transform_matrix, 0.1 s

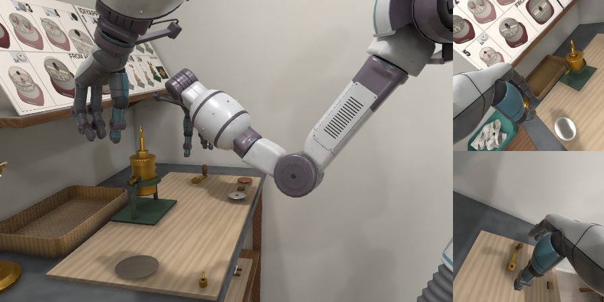R 609 -569 137, 1 1 -100, -43 -90 -1, 114, tips 22 -9 153, 30 126 155, 6 125 154. L 725 -12 304, 0 0 -100, -83 55 0, 30, tips 21 -32 153, 30 -83 155, 5 -83 154. Base. Camera 476 667 433, 2 -97 -24, -100 -2 0
right matrix: 0.902 -0.431 0.006 0.609 -0.431 -0.902 0.010 -0.569 0.001 -0.011 -1.000 0.137; gripper: 0.114; thumb: 0.022 -0.009 0.153; index: 0.030 0.126 0.155; middle: 0.006 0.125 0.154
left matrix: -0.552 -0.834 0.003 0.725 -0.834 0.552 -0.003 -0.012 0.001 -0.004 -1.000 0.304; gripper: 0.030; thumb: 0.021 -0.032 0.153; index: 0.030 -0.083 0.155; middle: 0.005 -0.083 0.154
base: 0.000 0.000 0.000

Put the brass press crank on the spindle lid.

right matrix: 0.899 -0.437 0.000 0.601 -0.437 -0.899 -0.001 -0.584 0.000 0.001 -1.000 0.104; gripper: 0.113; index: 0.030 0.125 0.155; middle: 0.006 0.126 0.154
left matrix: -0.552 -0.834 0.002 0.724 -0.834 0.552 -0.003 -0.012 0.001 -0.003 -1.000 0.303
